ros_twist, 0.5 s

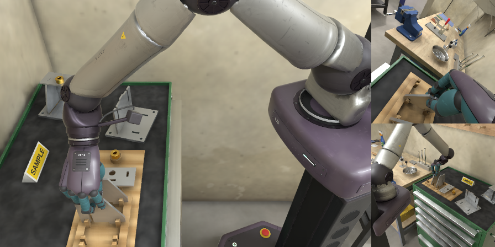R 569 -41 98, 0 0 -100, 35 94 0, 0, tips 15 38 124, 25 51 126, 4 52 124, -10 40 59, -21 40 54. Base. Camera 540 406 720, -26 -68 -69, -94 35 0

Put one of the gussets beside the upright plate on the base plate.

twist: {linear: {x: 0.000, y: 0.000, z: 0.088}, angular: {x: 0.00, y: 0.00, z: 0.00}}
gripper: {position: 0.000}
thumb: {thumb_x: 0.000, thumb_y: 0.000, thumb_z: 0.000}
index: {index_x: 0.000, index_y: 0.000, index_z: 0.000}
middle: {middle_x: 0.000, middle_y: 0.000, middle_z: 0.000}
ring: {ring_x: 0.000, ring_y: 0.002, ring_z: -0.003}
little: {little_x: -0.001, little_y: 0.003, little_z: -0.006}
cmd_vel: {linear: {x: 0.000, y: 0.000}, angular: {z: 0.000}}
